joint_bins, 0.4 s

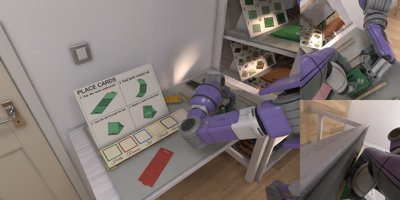R joints 29 46 -55 128 -14 -22 -39, 391 -22 820, 93 15 -33, -19 98 -7, 0, tips 22 44 81, 17 51 125, 6 44 74, -10 40 66. L joints 78 30 -63 108 72 -73 -25, 418 -15 856, 0 5 -100, 0 100 5, 22, tips 15 -31 123, 21 -67 125, 4 -70 125, -12 -67 122. Torso joints 412. Base. Camera -77 703 1531, 71 -40 -58, -54 -84 -9

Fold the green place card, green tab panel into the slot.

128 128 128 128 128 128 128 0 128 128 128 128 127 128 128 128 128 128 128 128 128 128 128 128 128 128 128 62 128 130 129 128 128 128 128 129 128 128 130 128 128 128 128 128
